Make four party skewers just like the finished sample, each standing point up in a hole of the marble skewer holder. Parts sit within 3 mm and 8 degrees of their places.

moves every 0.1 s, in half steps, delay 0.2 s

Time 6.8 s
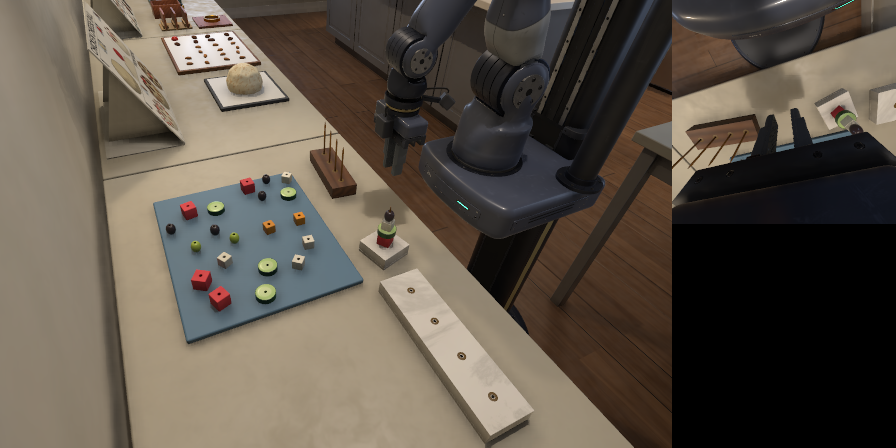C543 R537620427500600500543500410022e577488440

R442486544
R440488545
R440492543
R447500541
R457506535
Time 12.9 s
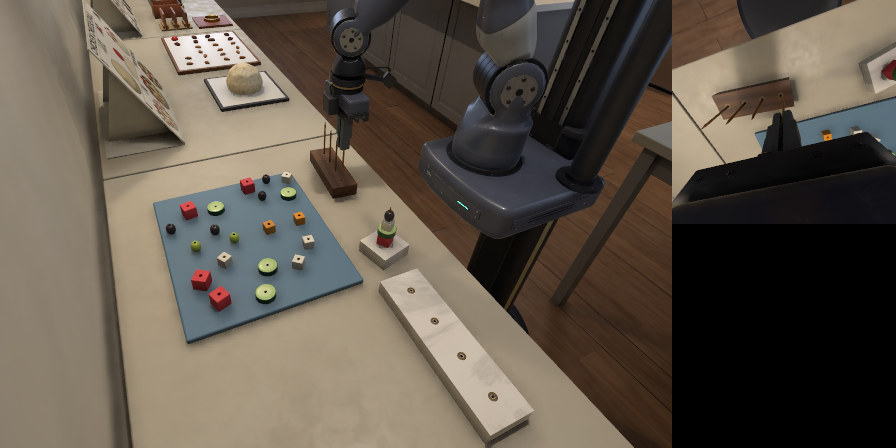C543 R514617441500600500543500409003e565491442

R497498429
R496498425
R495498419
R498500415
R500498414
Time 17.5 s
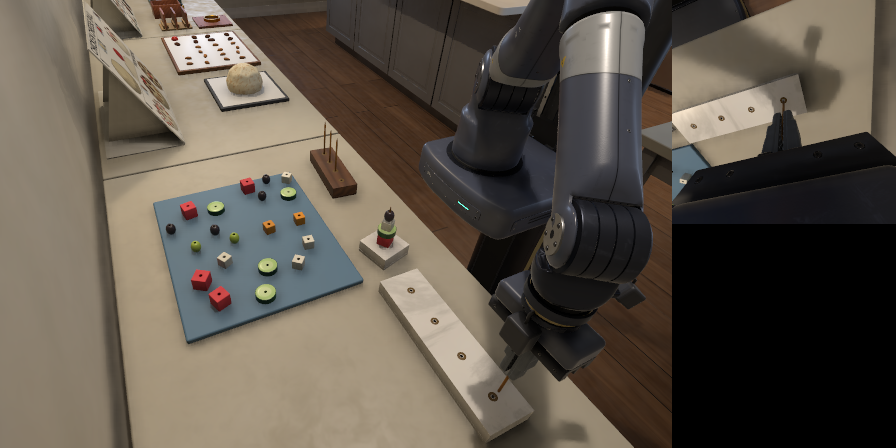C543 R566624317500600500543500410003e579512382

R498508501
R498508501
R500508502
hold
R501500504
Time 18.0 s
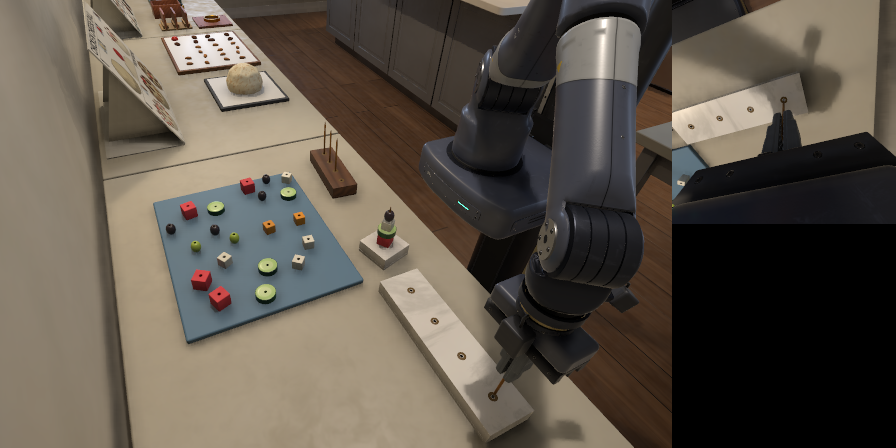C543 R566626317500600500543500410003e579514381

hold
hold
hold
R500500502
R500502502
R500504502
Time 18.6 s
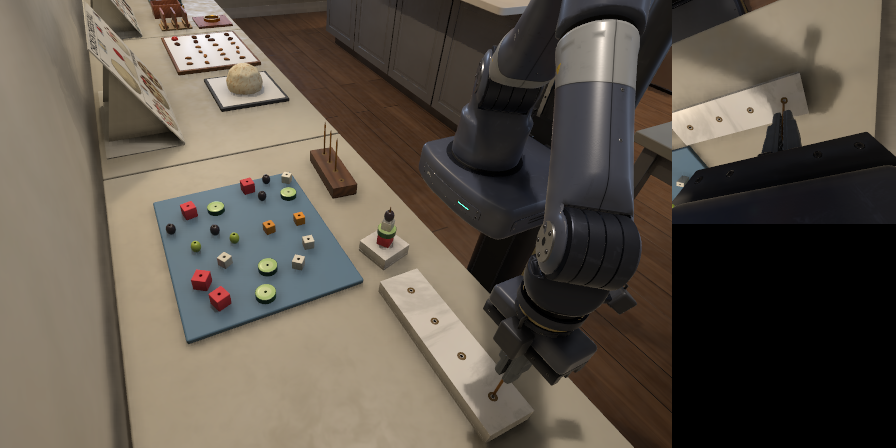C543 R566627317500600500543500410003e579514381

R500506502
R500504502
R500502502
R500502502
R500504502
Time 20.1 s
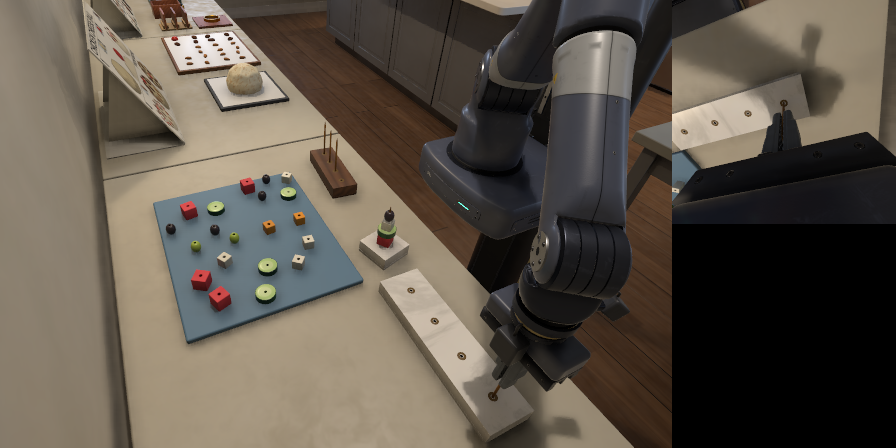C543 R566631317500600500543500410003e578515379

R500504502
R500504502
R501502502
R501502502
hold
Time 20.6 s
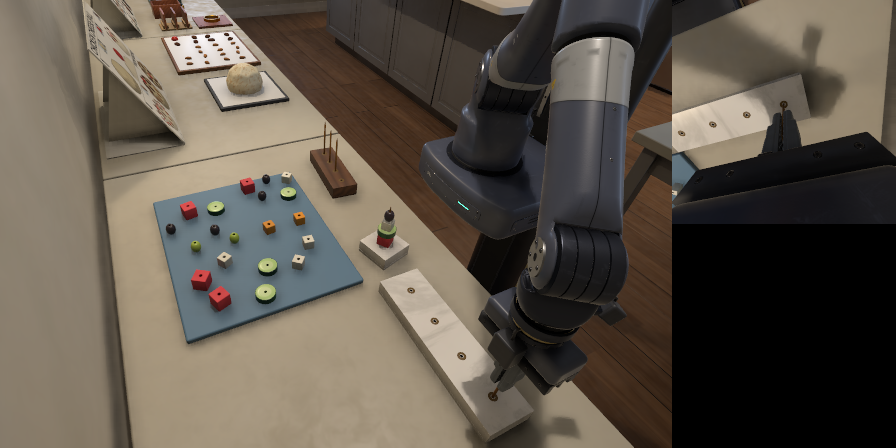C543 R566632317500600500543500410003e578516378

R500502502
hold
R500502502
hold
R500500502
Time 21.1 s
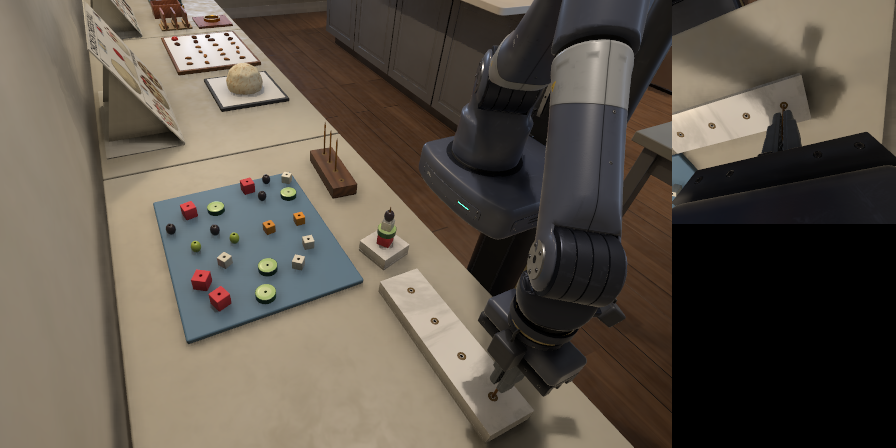C543 R566633317500600500543500410003e578517378

R500500502
R500502502
hold
R500502502
hold
R500498502
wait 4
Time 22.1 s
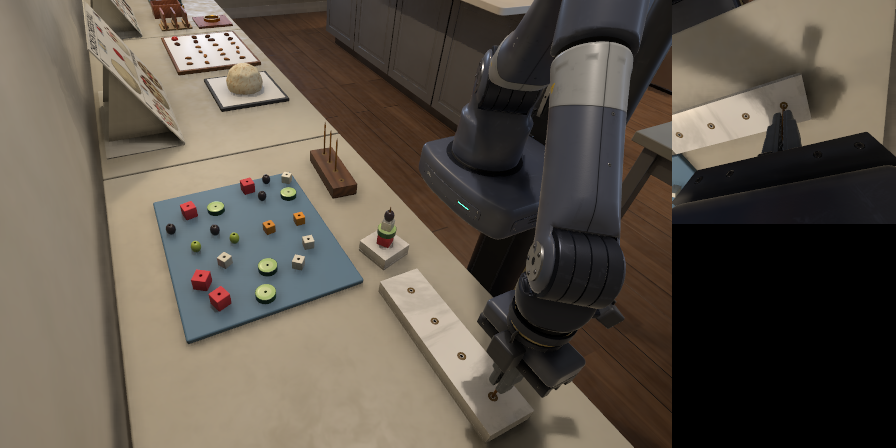C543 R566633317500600500543500410003e578517378

hold
R500498502500500500516
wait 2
R501500502
R501496502
R501480504
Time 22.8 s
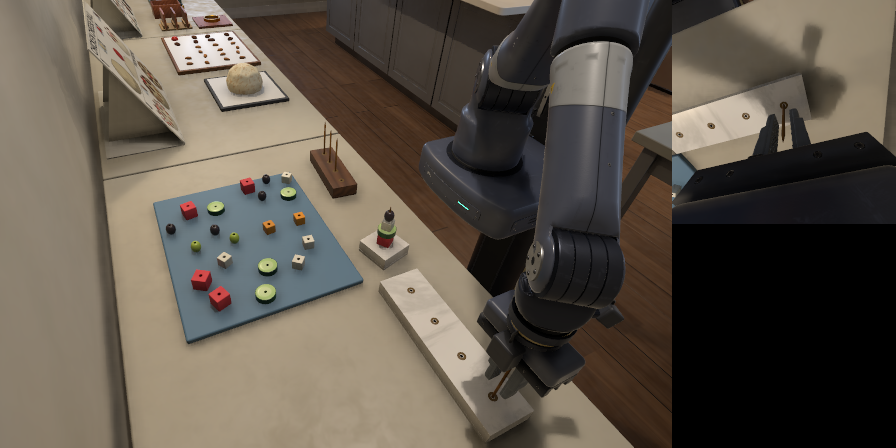C543 R566633317500600500543500410019e578517378

R501462504
R500448502
R500440500
R500444500
R501456502
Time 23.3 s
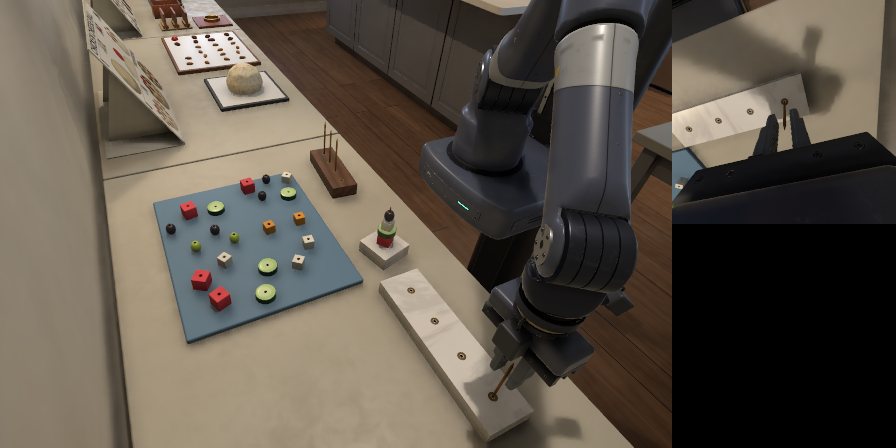C543 R566624317500600500543500410019e579512383

R501476502
R500490502
hold
hold
hold
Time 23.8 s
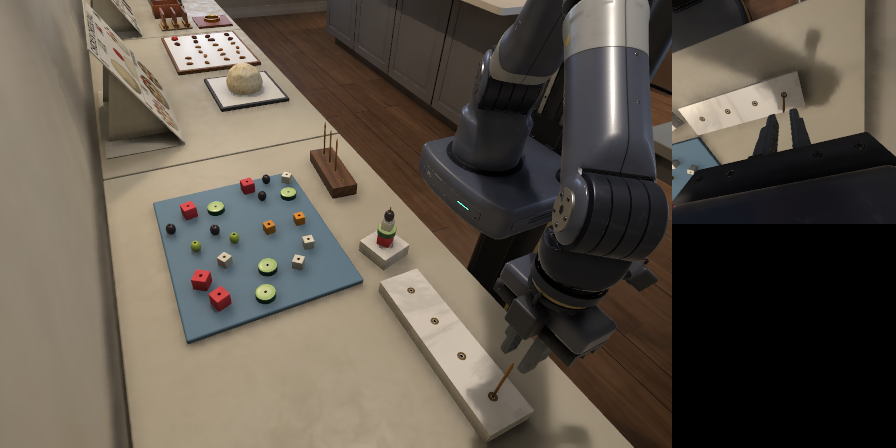C543 R566617317500600500543500410019e580510385

R494500515
R487500530
R480498538
R479496542
R476496548
R473496551
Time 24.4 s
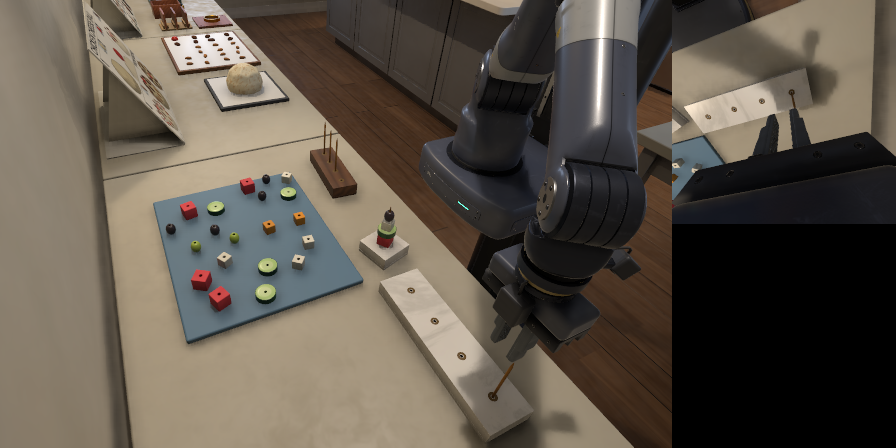C543 R562617324500600500543500410019e578506389

R470496556
R468494562
R465494566
R463494569
R462496573
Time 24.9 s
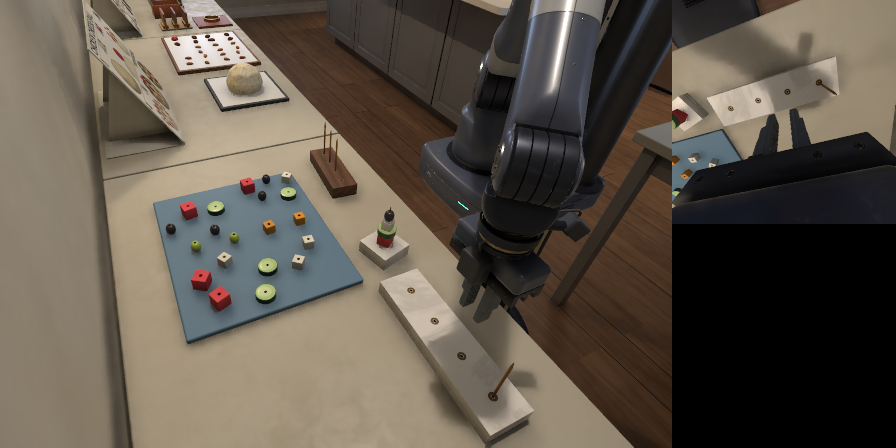C543 R555616338500600500543500410019e575500399

R463498577
R462496581
R460494581
R457494582
R455496584
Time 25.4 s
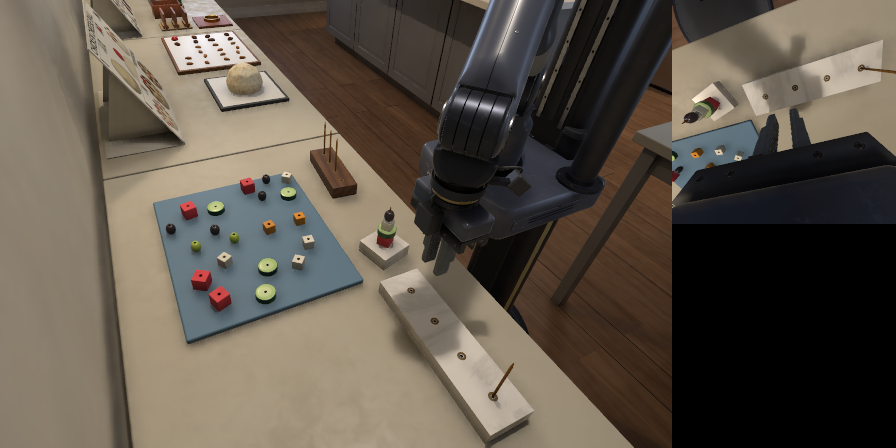C543 R544615359500600500543500410019e573495411

R454496588
R453496590
R457498590
R463500594
R469500595
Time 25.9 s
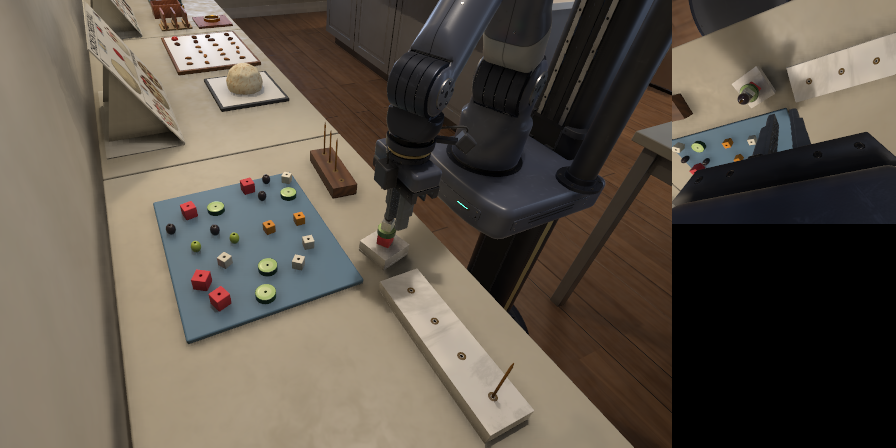C543 R532614382500600499543499410019e571492423

R473498594
R475498593
R475498595
R473498594
R471500592
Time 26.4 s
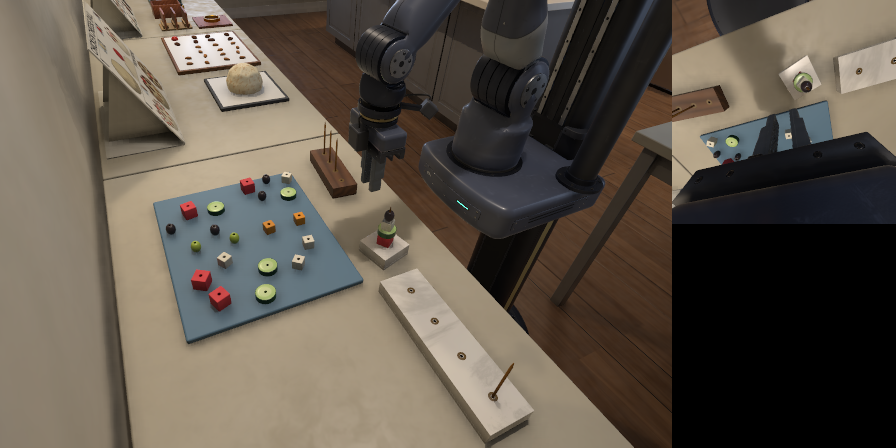C543 R524614408500600499543499410019e571490434

R472502590
R474502588
R474500588
R475500585
R475502578
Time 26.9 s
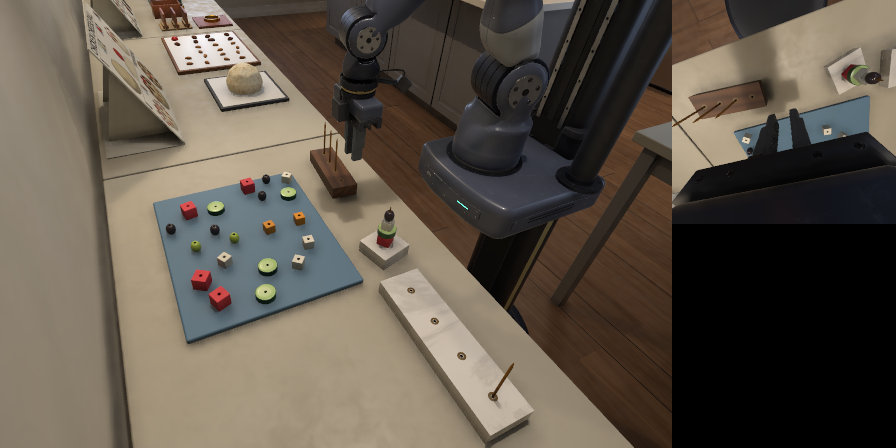C543 R517614432500600499543499410019e569490441

R474504572
R479514563
R483528552
R490542531
R497550514
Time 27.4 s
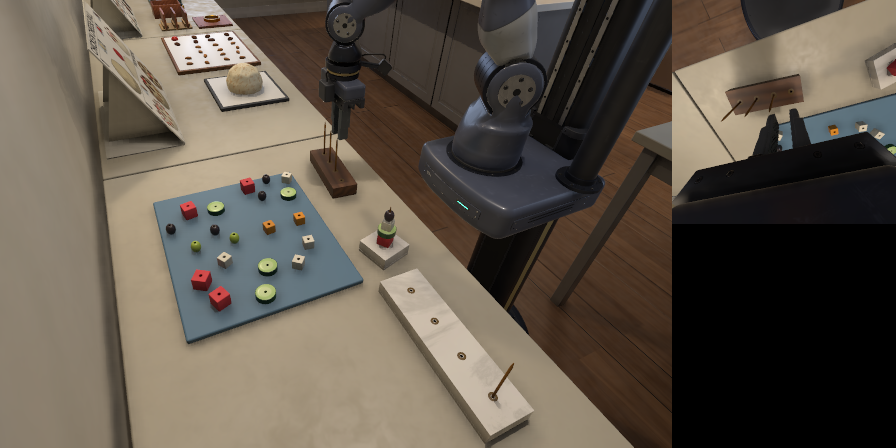C543 R511617452500600499543499410019e562492447

R501550504
R502548500
R502542500
R500532500
R500518500
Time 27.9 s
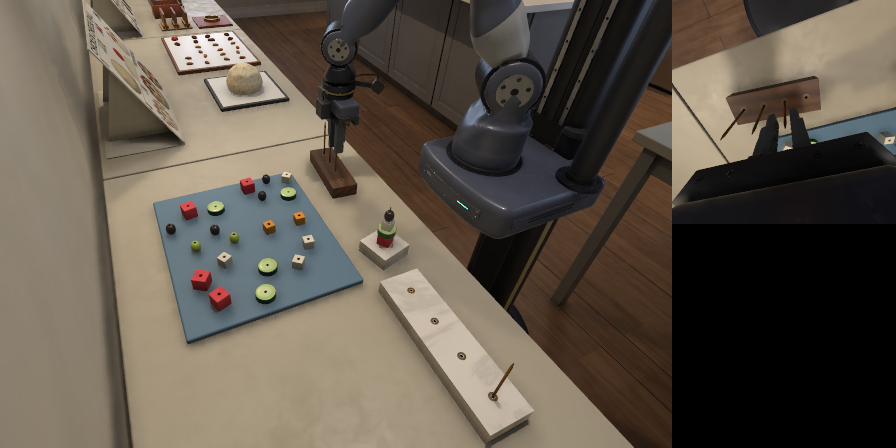C543 R511631455500600500543500410019e549498450

hold
R502500500
hold
hold
hold
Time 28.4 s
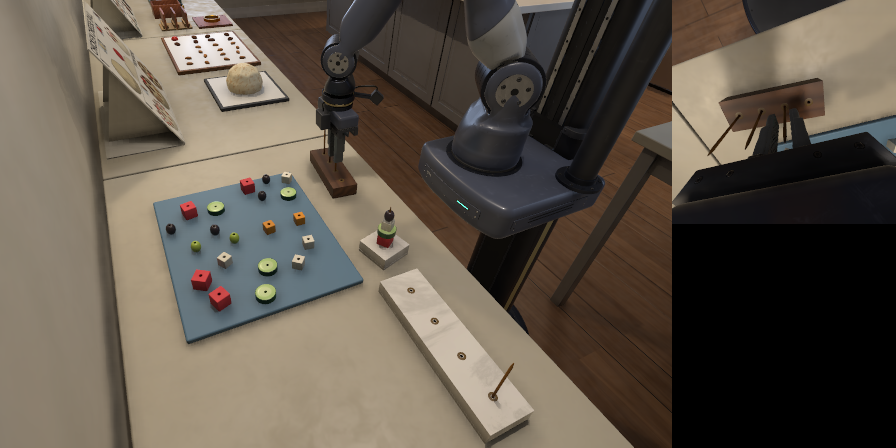C543 R511633455500600500543500410019e547499450

hold
hold
R500500498
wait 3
R500500500
R500500498500500500492
hold
R500500500500500500492
R500500500500500500496
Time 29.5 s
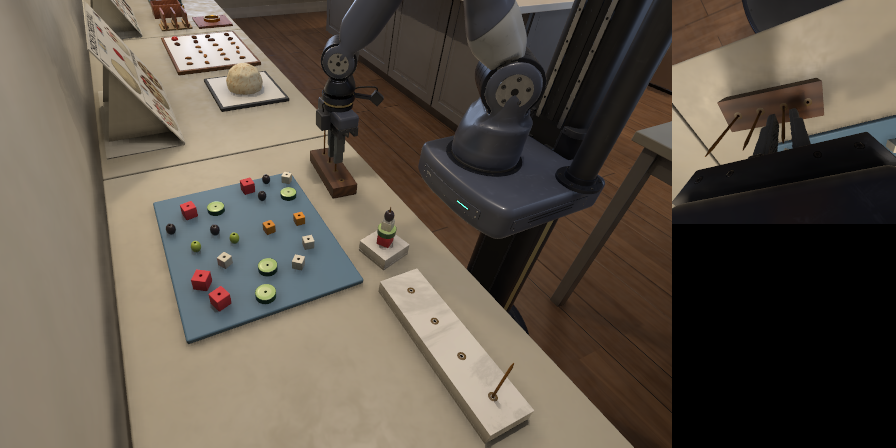C543 R511634454500600500543500410011e547499450

hold
R500500500500500500497
hold
hold
hold
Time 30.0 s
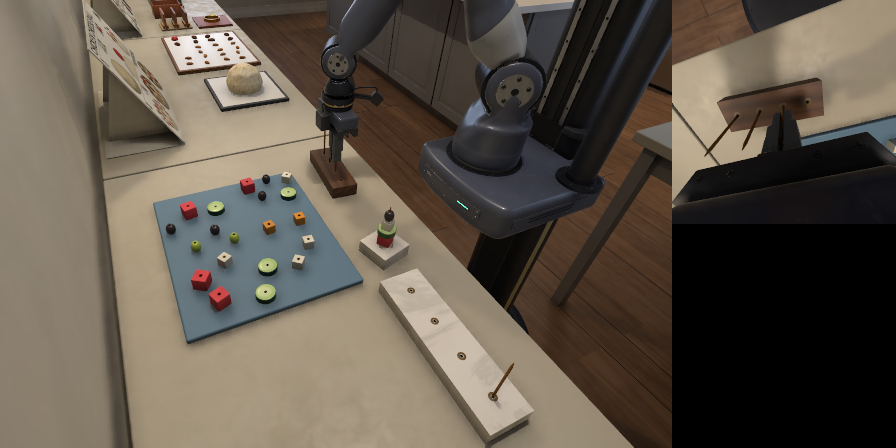C543 R510634454500600500543500410003e547499450

hold
R502486500
R502472499
R502462499
R500456500
R500450500
R501450494
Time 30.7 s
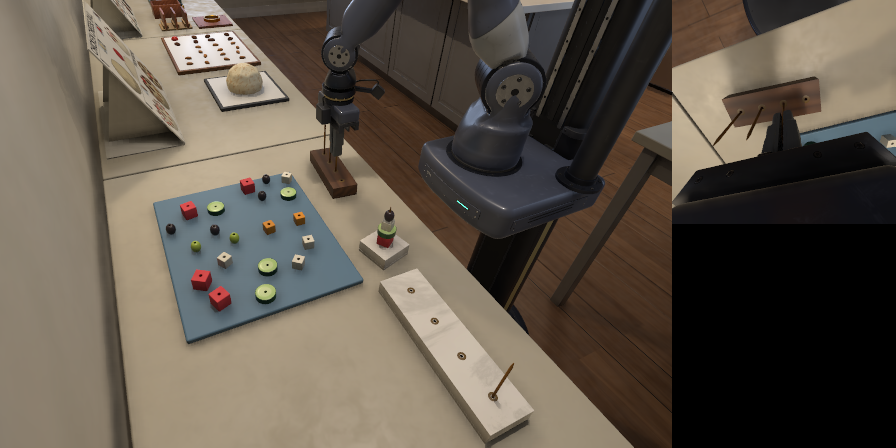C543 R510626454500600500543500410003e554495449

R502460474
R503472453
R505484437
R507494430
R504498423
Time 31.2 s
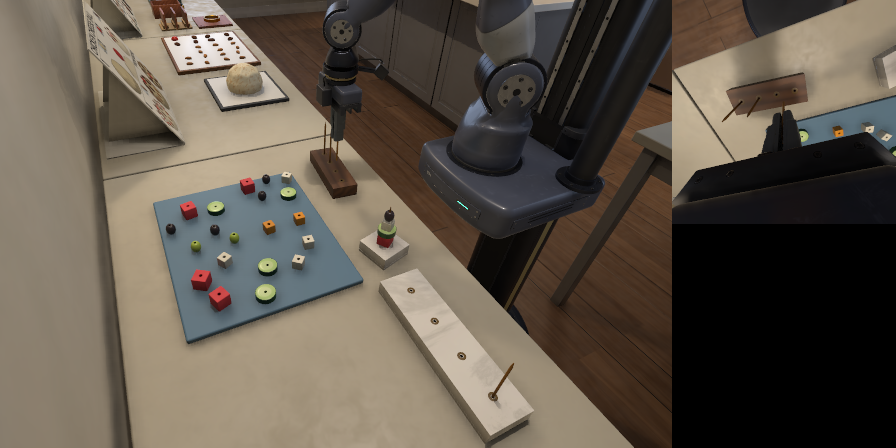C543 R511617447500600501543500409003e563492444

R503500418
R502500414
R502500414
R505500413
R507498413
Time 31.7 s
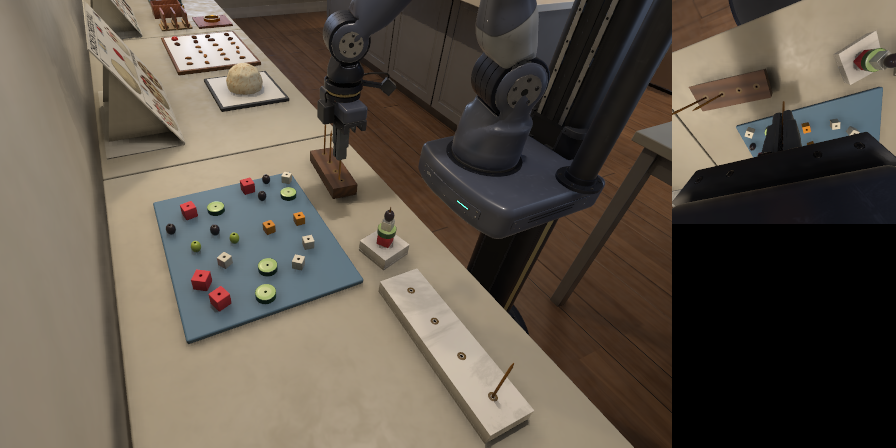C543 R512616422500600501543501410003e563492436

R509498414
R515500415
R524502417
R534502418
R539502417
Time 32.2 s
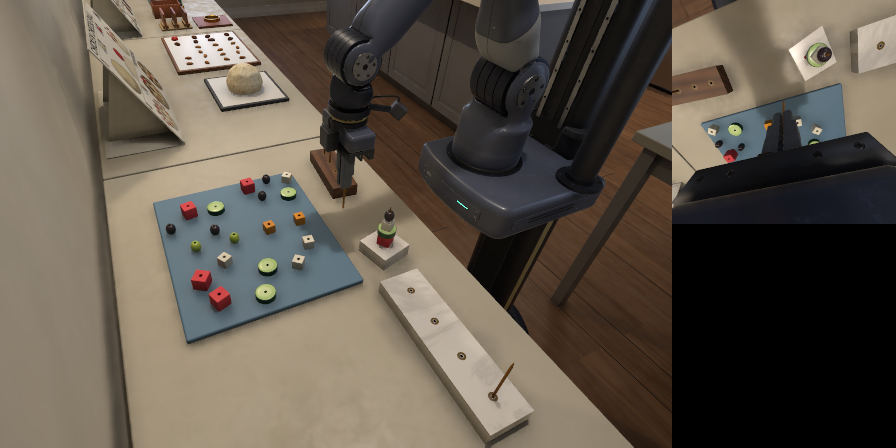C543 R516616399500600501542501409003e563494426

R539504415
R539504415498500500500
R538500419
R539498423
R540500427
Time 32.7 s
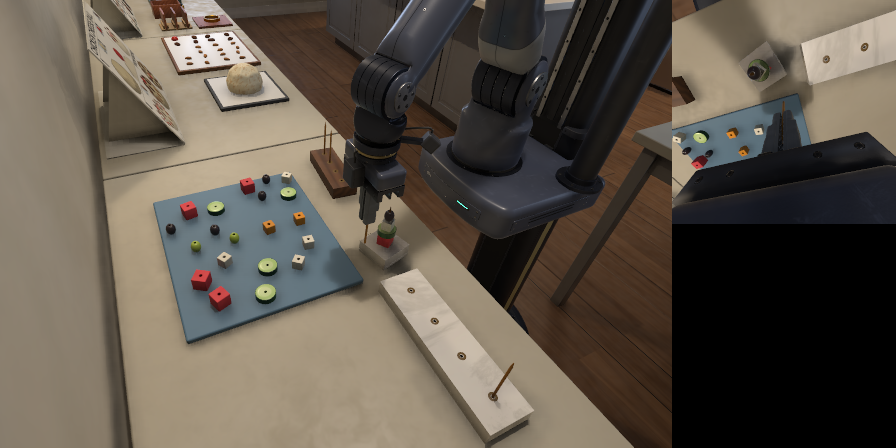C543 R525617377500600501543501410003e565496416

R544504428
R552506432
R552504439
R551502442
R549502444
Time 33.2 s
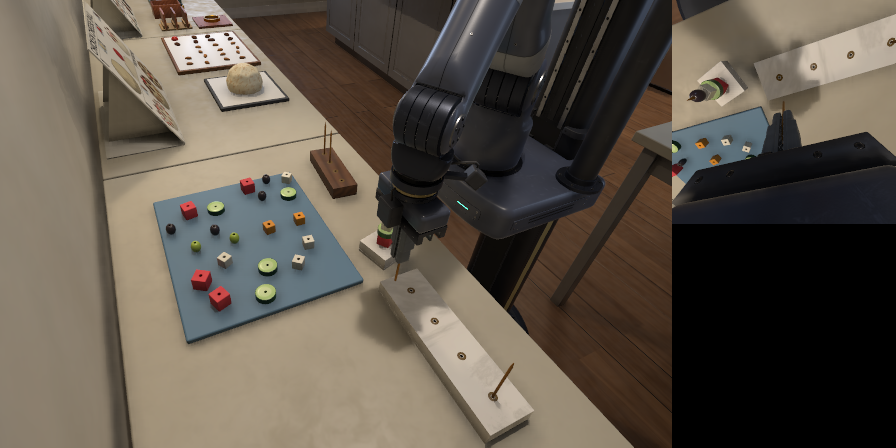C543 R538618357500600500543501409003e569499406

R548500446
R545500449
R543502451
R540504456
R536506461
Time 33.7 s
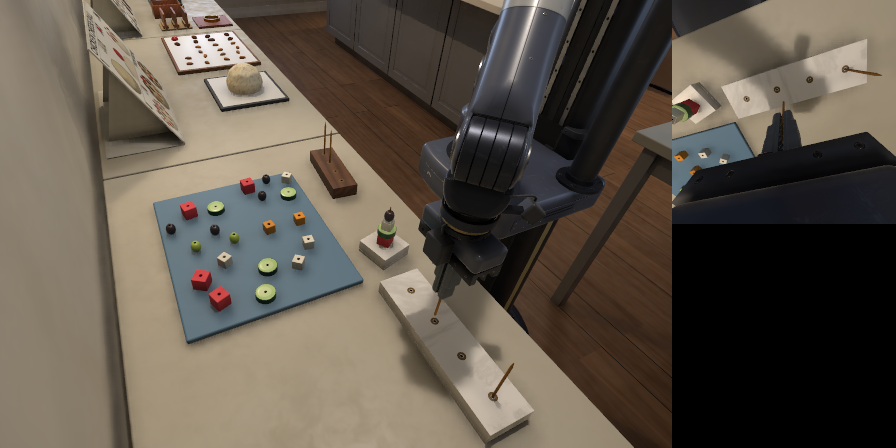C543 R551619342500600500543500410003e574502397

R528516470
R517526480
R508530492
R504528501
R501516504
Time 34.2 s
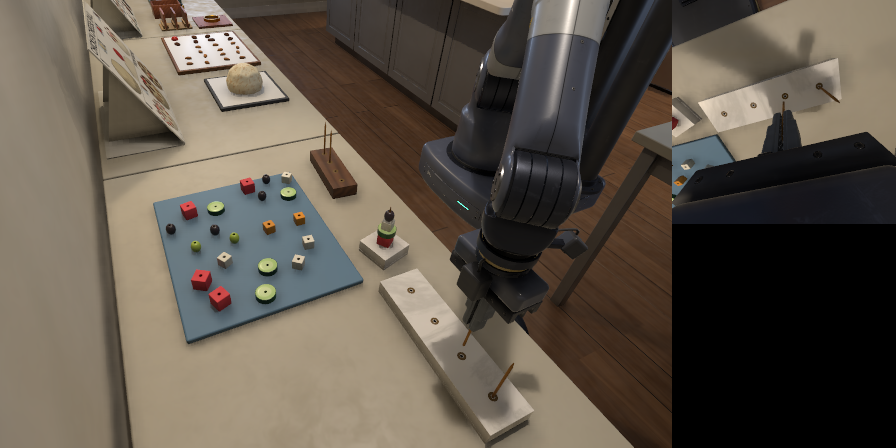C543 R558624333500600500543500410003e575506390

R499504504
hold
hold
hold
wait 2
R499498504
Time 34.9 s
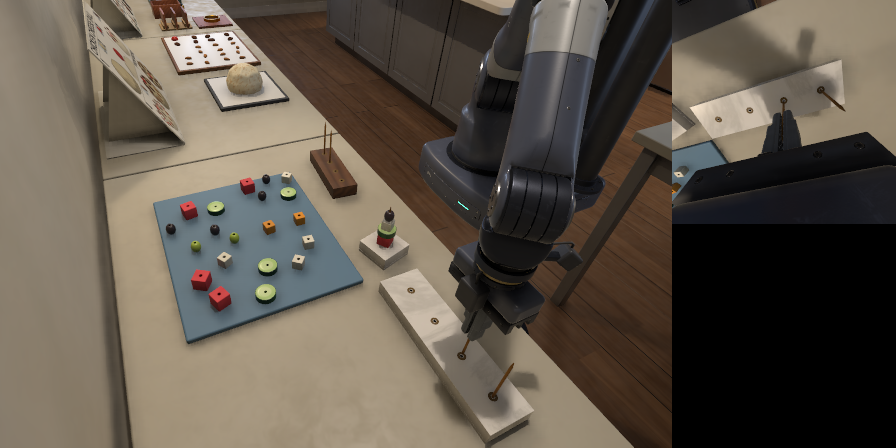C543 R558627333500600500543500410003e575507389

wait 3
R501500502
R501502502
R500504502
R500506502
R500506502
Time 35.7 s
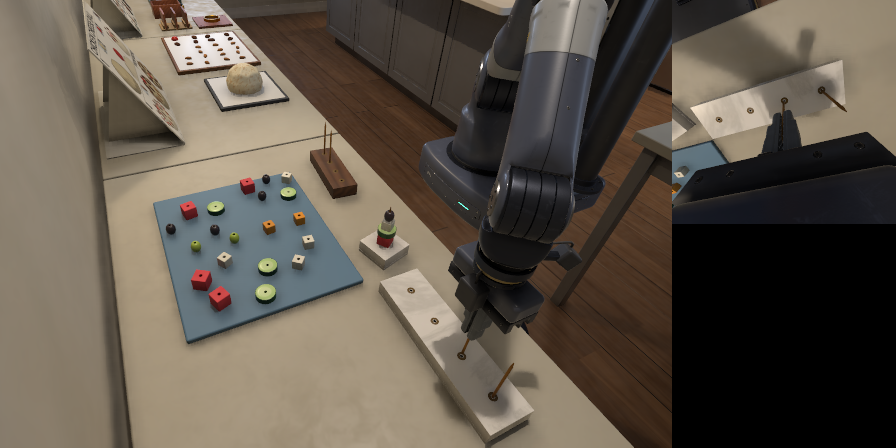C543 R558627333500600500543500410003e575507389

R500504502
R500502502
R500498502
hold
hold
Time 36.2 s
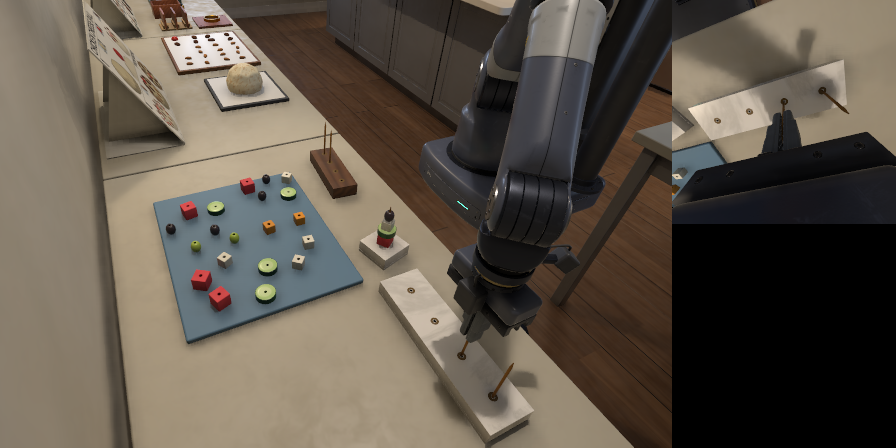C543 R558628333500600500543500410003e575508388

hold
hold
hold
R502498500
hold
R500498500
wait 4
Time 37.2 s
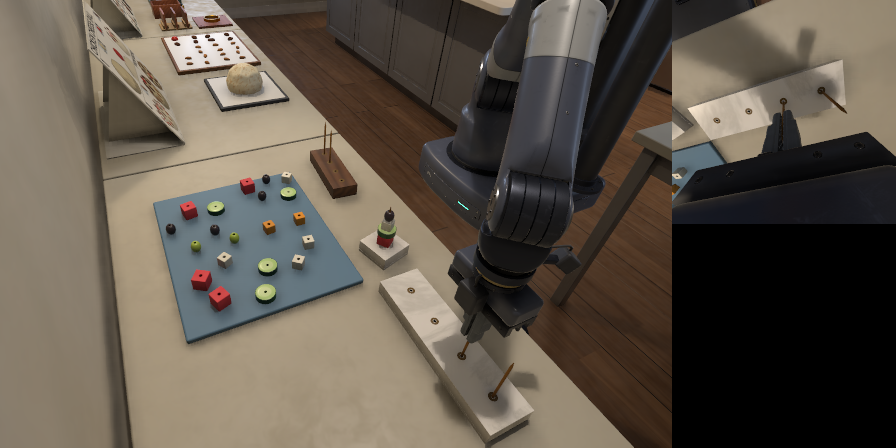C543 R558628333500600500543500410003e575508388

R502500500
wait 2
R500500502
R500502502
R500502502
R500502502
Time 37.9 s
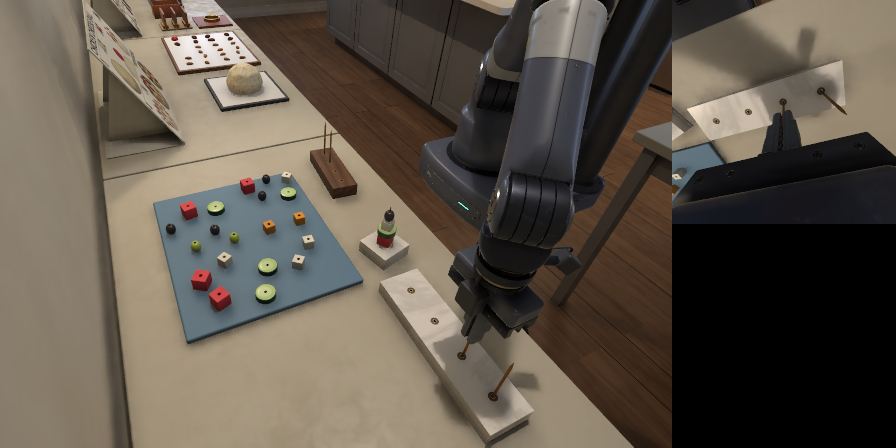C543 R558629333500600500543500410003e575508388

R501504502
R501506502
R500506502
R500506502
R500508502
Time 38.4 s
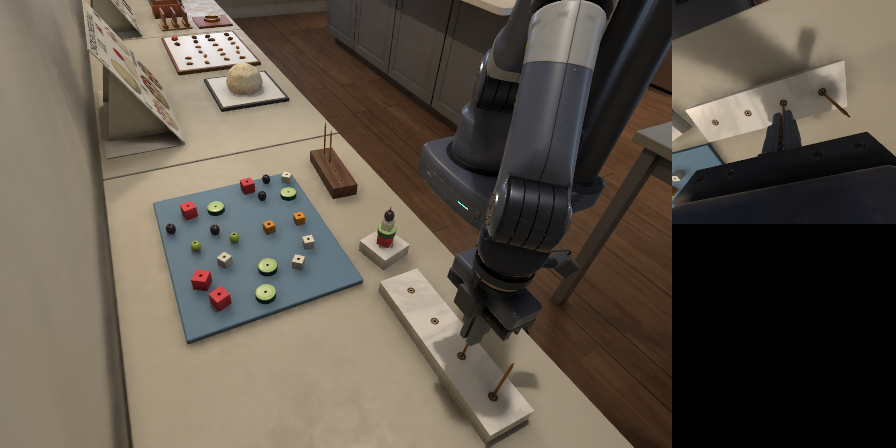C543 R558630333500600500543500410003e575509387

R501508502
R501506502
R501504502
R500504500
R500504500
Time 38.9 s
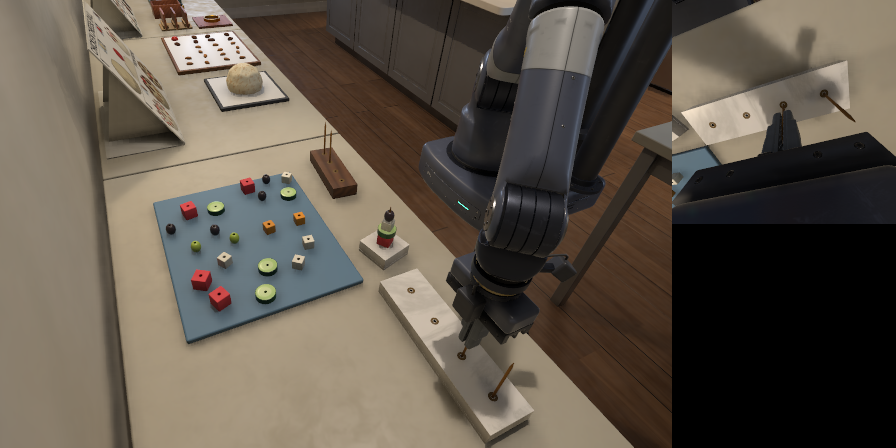C543 R559632333500600500543500410003e574510386

hold
R500502500
hold
R500502500
R500502502
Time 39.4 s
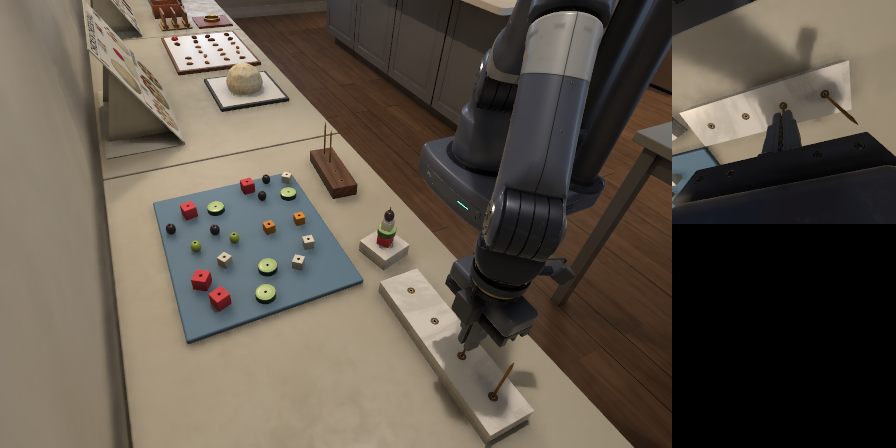C543 R558633333500600501543500410003e574510385

R500502502
R500502502
R500502502
R500498502
hold
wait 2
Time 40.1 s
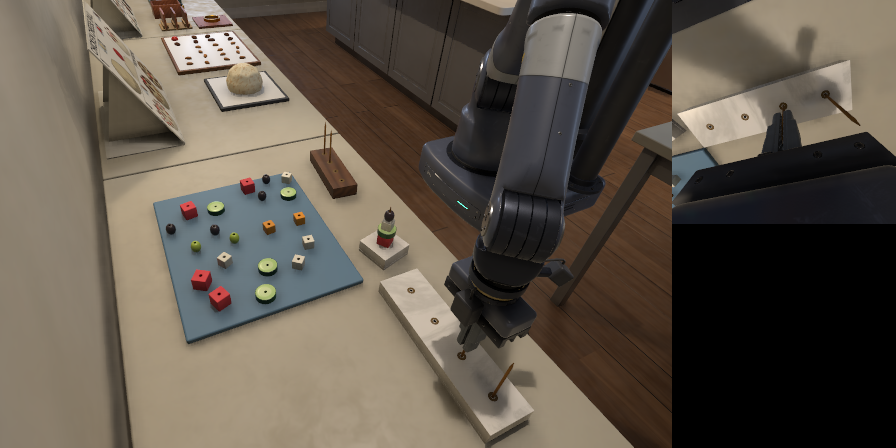C543 R558634333500600500543500410003e574511385

hold
hold
R500498502500500500516
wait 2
R501500502
R501498502
R501484502
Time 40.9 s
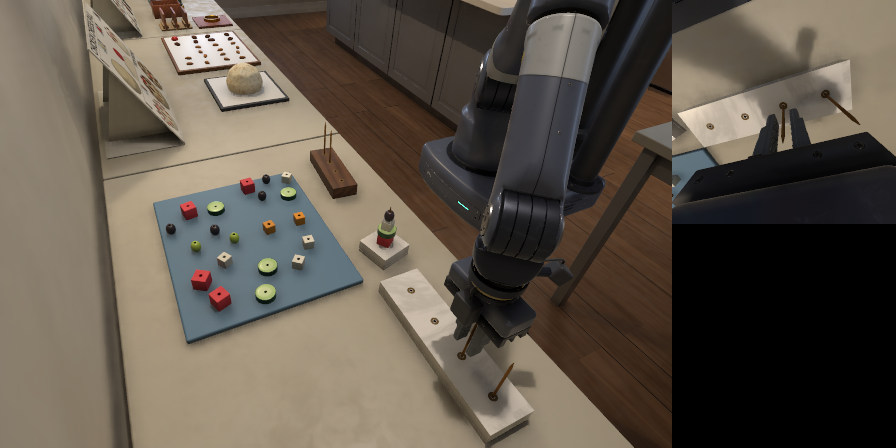C543 R558634333500600500543500410019e574511385

R501466502
R501448502
R502436500
R500440500
R500452502
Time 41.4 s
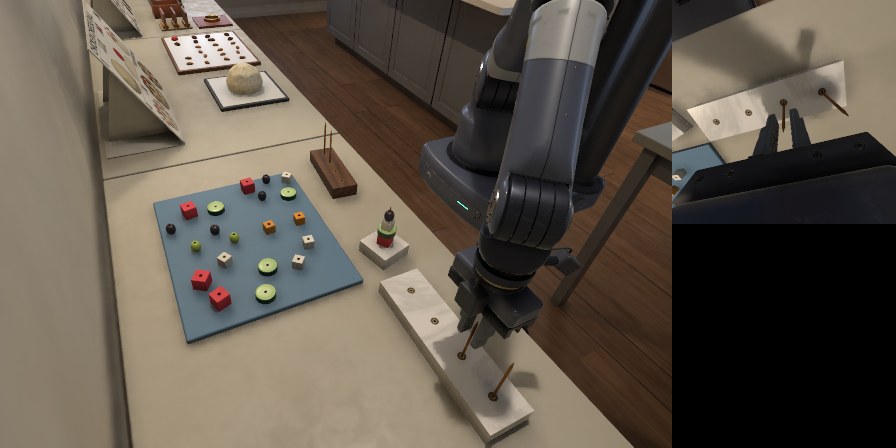C543 R559623333500600500543500410019e576506391

R500470502
hold
hold
hold
hold
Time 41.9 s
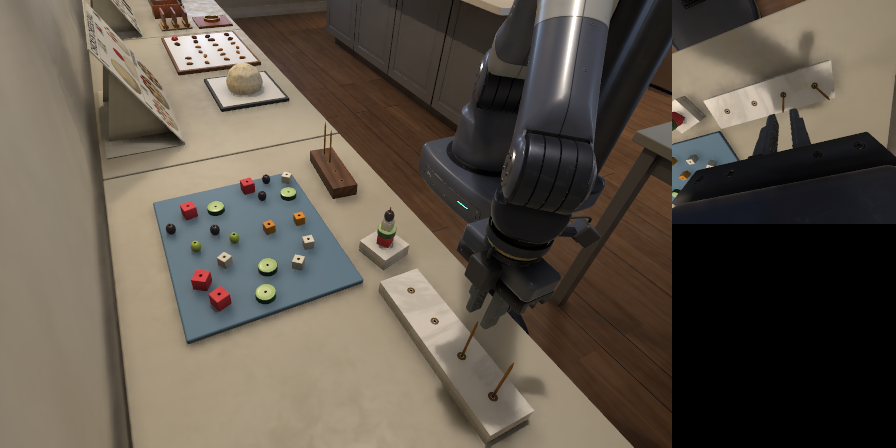C543 R559617333500600500543500410019e577503394

R492498515
R483498527
R479498534
R480498538
R478498546
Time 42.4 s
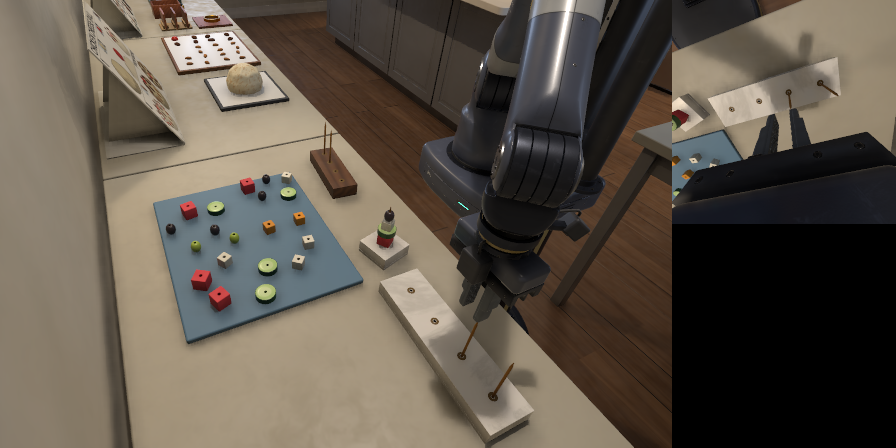C543 R556617337500600500543500410019e576502397

R474498549
R471496553
R467496560
R465496566
R464496570
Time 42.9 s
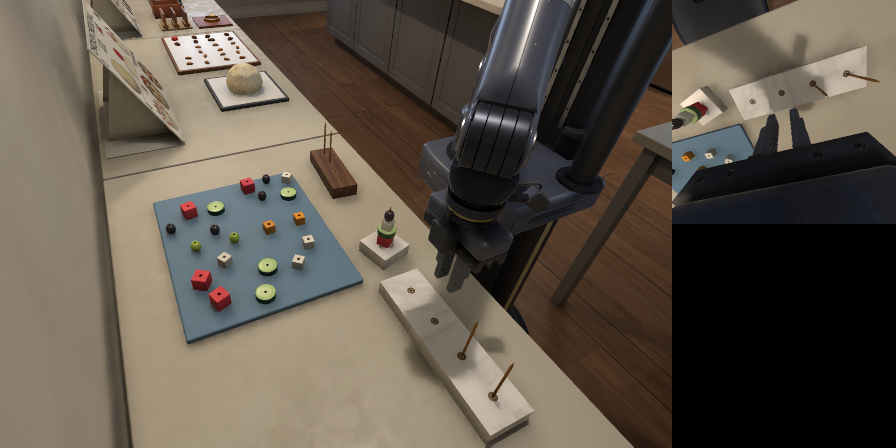C543 R548616351500600500543500410019e574498405

R464492573
R462492573
R459494576
R460494579
R460494579
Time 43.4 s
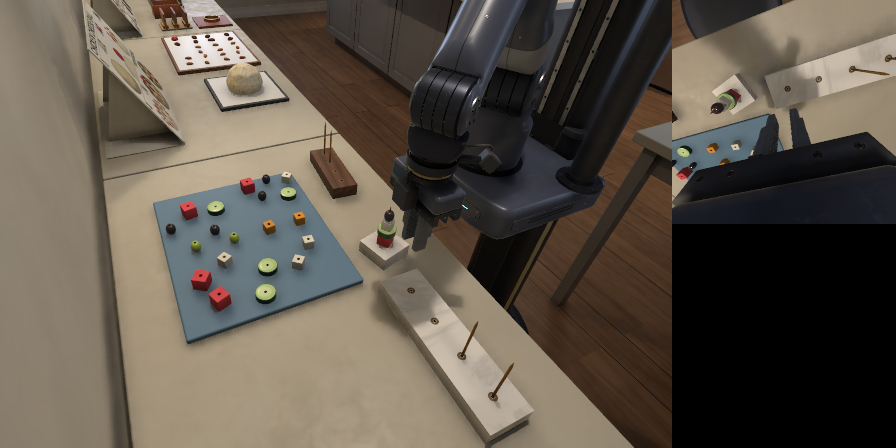C543 R538615370500600500543500410019e571494416

R460496581
R461496583
R465496584
R470498587
R474500590
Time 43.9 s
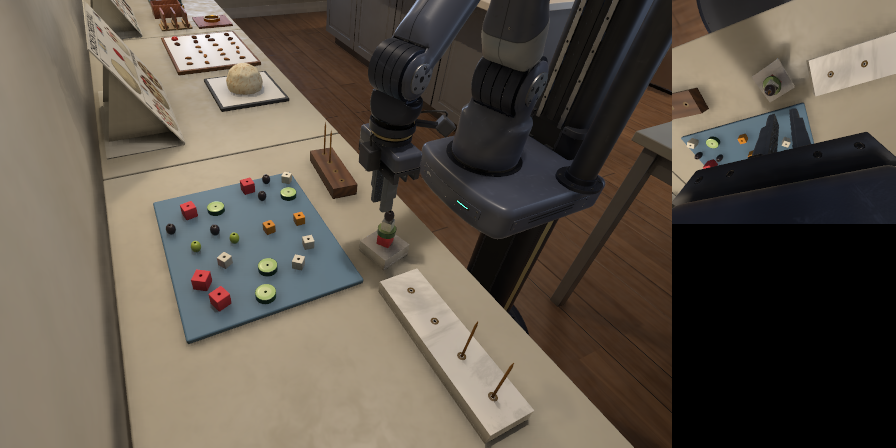C543 R527614393500600499543499410019e571491427

R474500590
R476502591
R476502591
R475500593
R474500590
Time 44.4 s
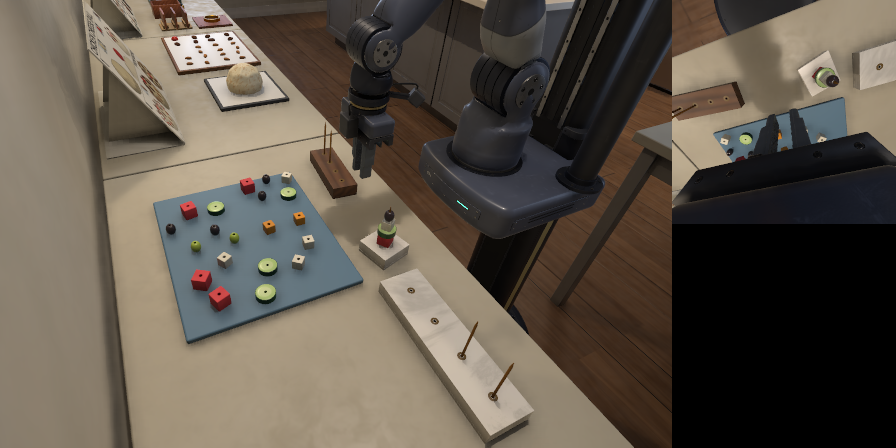C543 R521614417500600499543499410019e570490436

R472500588
R473500584
R474500582
R476500583
R476500581
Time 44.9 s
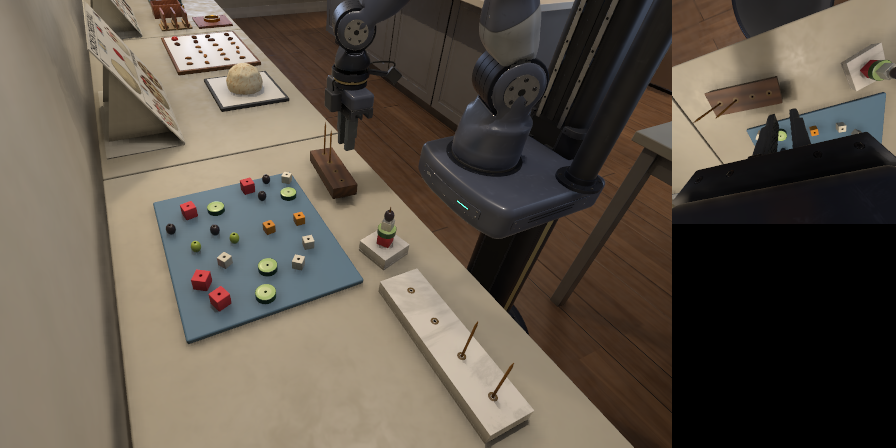C543 R514614441500600499543499410019e567490443

R477500577
R479504571
R481518559
R485534544
R490544524
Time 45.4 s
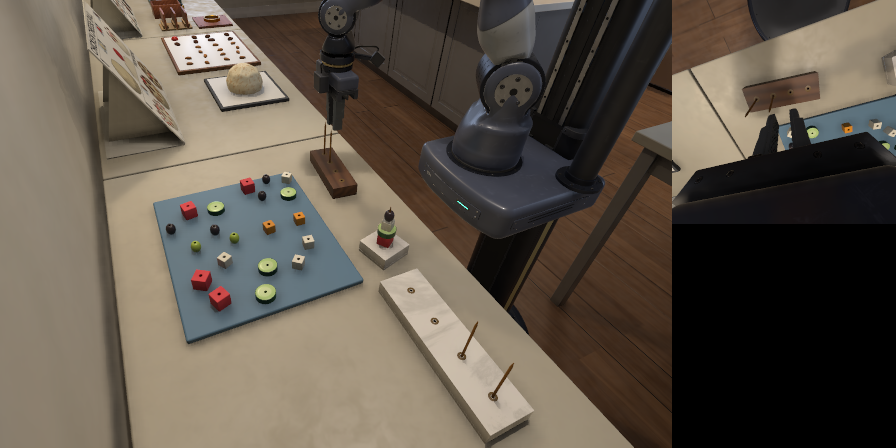C543 R508617462500600500543499410019e561493450

R496550509
R500548502
R502544500
R502538500
R500530498
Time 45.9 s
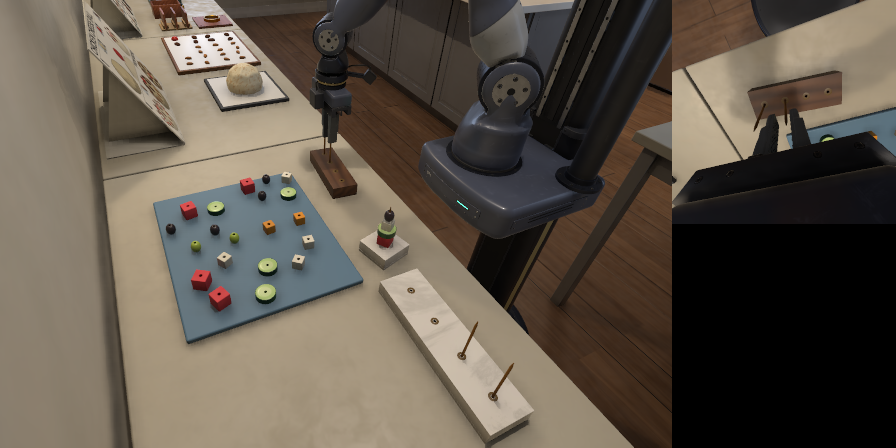C543 R507629464500600500543500410019e550498454

R500518498
hold
R502500500
hold
hold
hold
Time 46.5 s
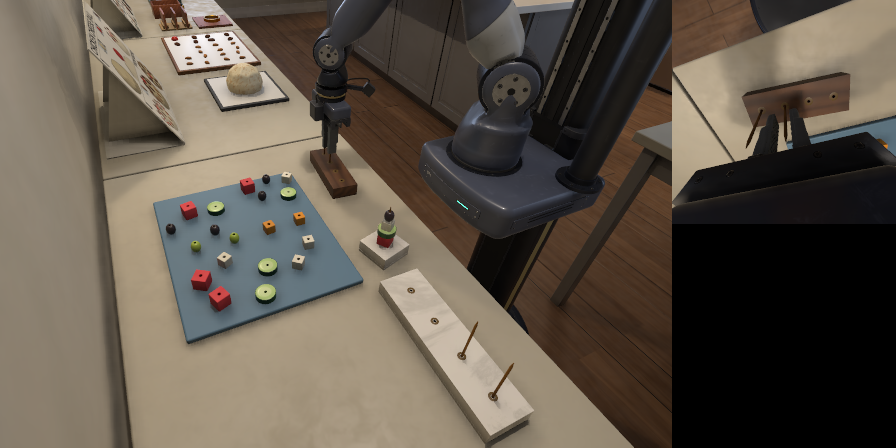C543 R507633464500600500543500410019e546500455

hold
hold
R500500498
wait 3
R502500499
R503500497500500500492
hold
R500498498500500500494
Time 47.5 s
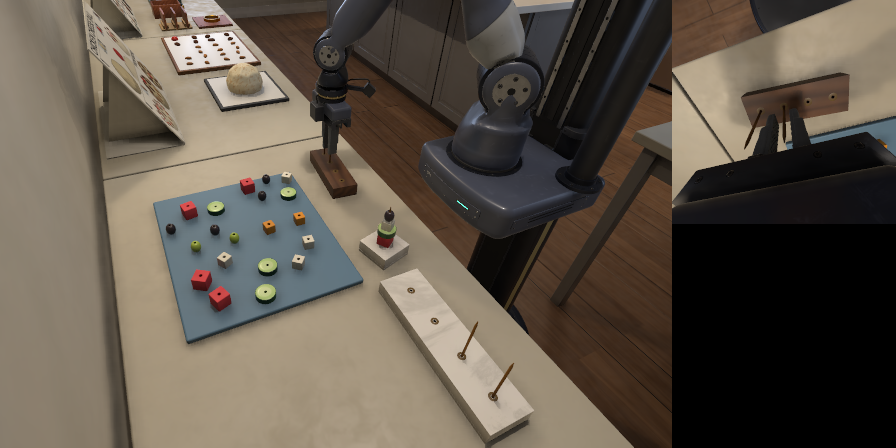C543 R507633463500600500542500409014e546500454

hold
R500500500500500502497
hold
R502500500500500500500
hold
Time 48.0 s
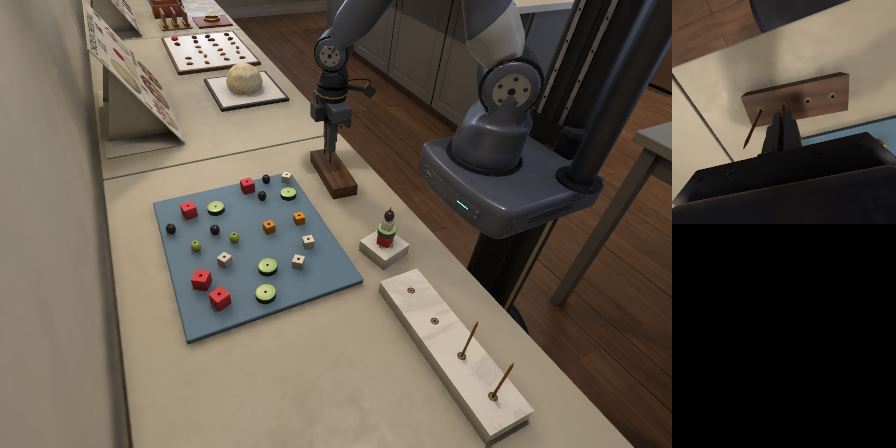C543 R507633463500600500543500409003e546500454

R500500500500500500497
hold
hold
R500486500
R500472500
R502462500
